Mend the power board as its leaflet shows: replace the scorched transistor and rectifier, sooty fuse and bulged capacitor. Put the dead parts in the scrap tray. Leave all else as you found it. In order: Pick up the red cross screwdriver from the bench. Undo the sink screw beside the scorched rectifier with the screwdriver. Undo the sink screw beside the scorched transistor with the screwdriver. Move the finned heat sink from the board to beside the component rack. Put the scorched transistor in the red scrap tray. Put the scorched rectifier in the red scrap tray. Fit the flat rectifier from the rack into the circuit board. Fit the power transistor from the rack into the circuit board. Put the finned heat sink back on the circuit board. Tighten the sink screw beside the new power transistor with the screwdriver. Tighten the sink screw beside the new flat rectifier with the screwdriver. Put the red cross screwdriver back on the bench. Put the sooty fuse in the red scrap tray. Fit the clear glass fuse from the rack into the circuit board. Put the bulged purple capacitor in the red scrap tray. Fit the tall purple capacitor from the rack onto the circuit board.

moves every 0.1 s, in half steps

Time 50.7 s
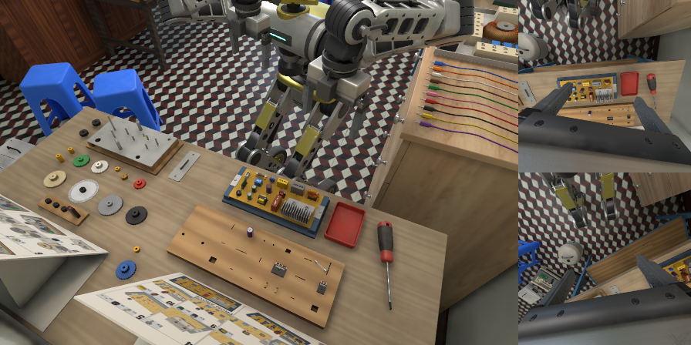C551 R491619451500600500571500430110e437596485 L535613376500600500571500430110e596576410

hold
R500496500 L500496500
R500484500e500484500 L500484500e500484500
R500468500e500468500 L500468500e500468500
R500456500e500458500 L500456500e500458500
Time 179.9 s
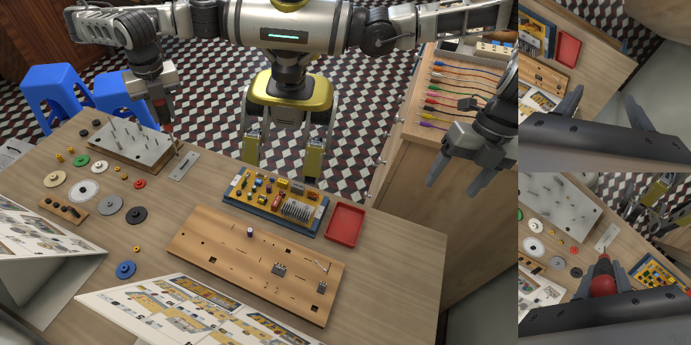C551 R439624396500600500591500541029e390588445 L591627341480596481597517480073e639571414

L495532508502484518500e519560512
L481532506504486519500e514566503
Re500498502 L467534505506490519500e507564495
R500500500500502500500 L456534502506492519500
L446528500504496519500
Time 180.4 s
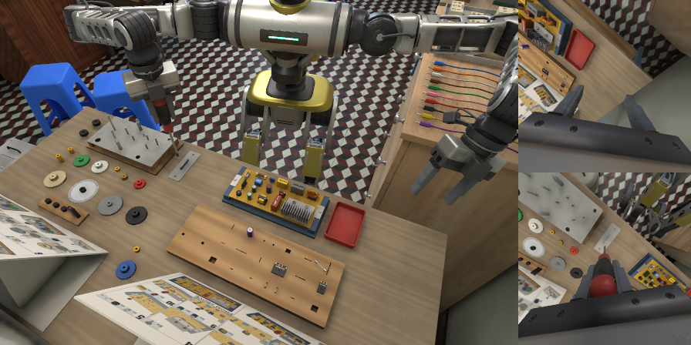C551 R439624396500600500591500540029e390587445 L585636342465592481594534493073e642588414

L434526499504500517500e493558471
Re500500500 L424522498505502515500e486552460
L414514499503506512500e481542454
L407510503503510510500e475538447
L407502505503512506500e470526443
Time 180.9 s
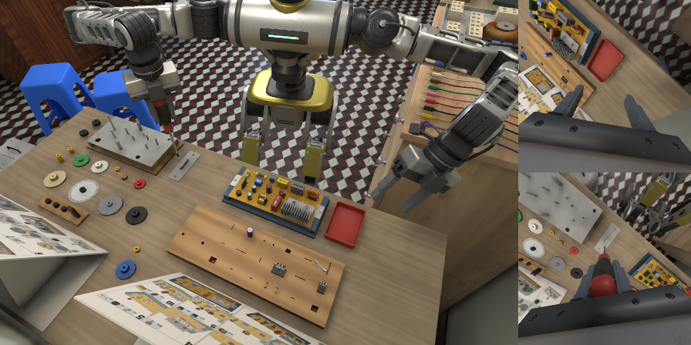C551 R439624396500600500592500540029e390588445 L564641342453587486588546491073e637601403

L409498507502512504500e466516442
L411496509498514502500e464506442
L414492511496516498500e462498442
L420490512495516493500e460488442
L428490515493514491500e457478445
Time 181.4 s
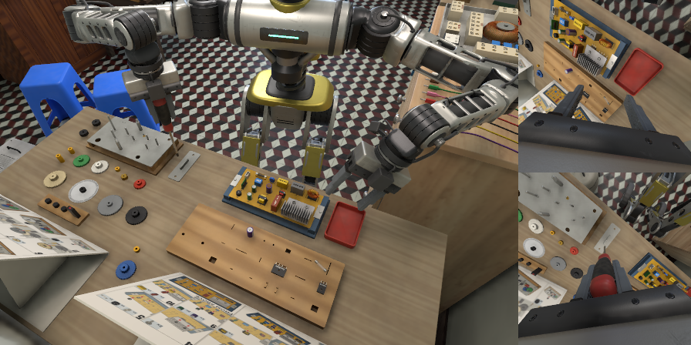C551 R440624396500600500592500540029e390588445 L540640345453588492587545478073e627602387

L436490516493514489500e459472452
L444490514491514489500e458464456
L453492511489512487500e460460460
L463492510487510485500e461458466
L471490509487508485500e463454472
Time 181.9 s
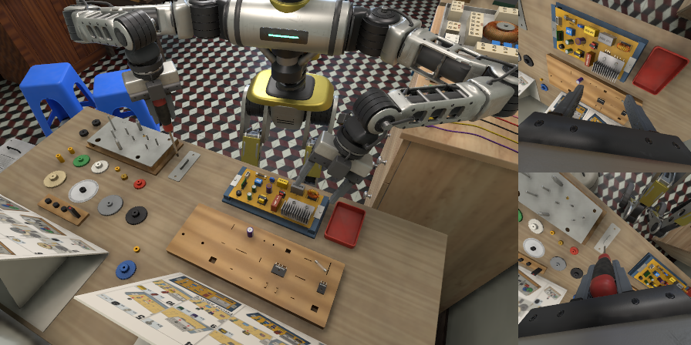C551 R439624395500600500592500540029e390587445 L526637348463592488588531465073e615593375

Re500502500 L477494506487508485500e464452476
L482496502487506485500e466454482
Re500506498 L488494501487504485500e469456487
L494490499487504485500e473456491
R500498500 L498494498487504487500e477458494
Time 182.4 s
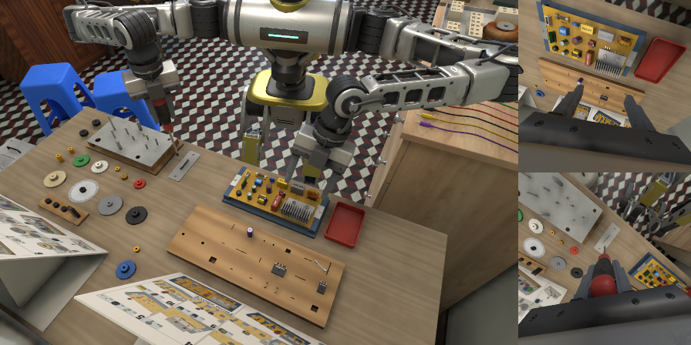C551 R439624395500600500592500540029e390587445 L522636349474594480589515458073e607580371

L500496496489502489500e480466496
L501494494491500491500e482468498
L502496496491500491500
L502496496493500493500e488480501
L502496496496500496500
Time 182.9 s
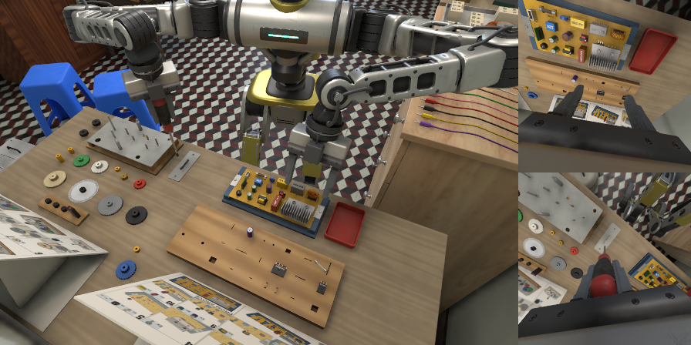C551 R439624396500600500592500540029e390587445 L522635348484594470590502456073e602572370

L500498498498500498500
hold
hold
L498510502
L498524504
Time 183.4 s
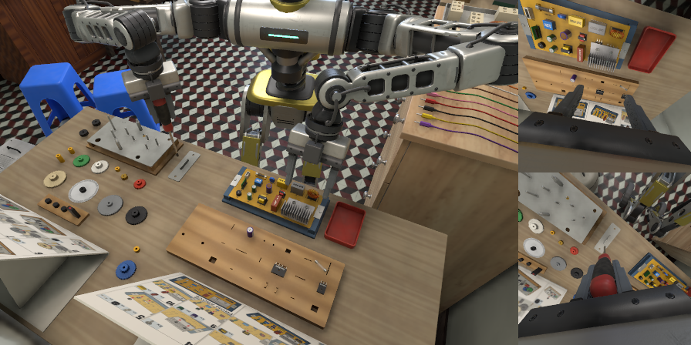C551 R439624396500600500592500540029e390587445 L522635348485594469590500456073e601572370

L494536503
L492544503
L492548503e483514488
L491548505
L489548505
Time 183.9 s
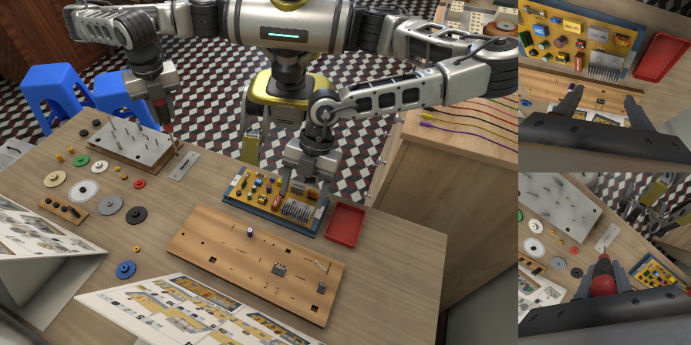C551 R439624396500600500592500540029e390587445 L520647349485594470590500456073e598576367

L492548503
L494538501
L496528502
L498514502
hold
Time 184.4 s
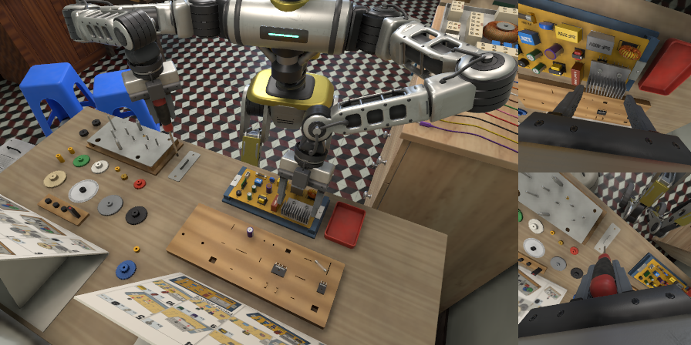C551 R439624396500600500592500540029e390587445 L518656350485594470590500456073e595581365

hold
L500504500
L500508500
L500512500500500498500
L500514500
